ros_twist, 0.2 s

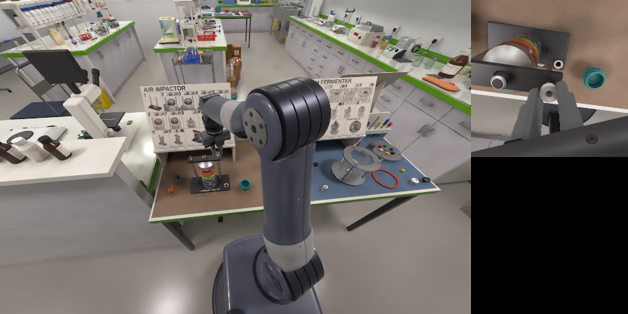R 484 174 251, 0 0 -100, 43 -90 0, 19. Base. Head -6 49. Camera 18 146 751, 65 -7 -75, -11 -99 0

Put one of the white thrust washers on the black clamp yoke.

twist: {linear: {x: -0.001, y: 0.002, z: -0.049}, angular: {x: 0.00, y: 0.00, z: 0.00}}
gripper: {position: 0.014}
cmd_vel: {linear: {x: 0.000, y: 0.000}, angular: {z: 0.00}}
head: {pan: 0.00, tilt: 0.00}
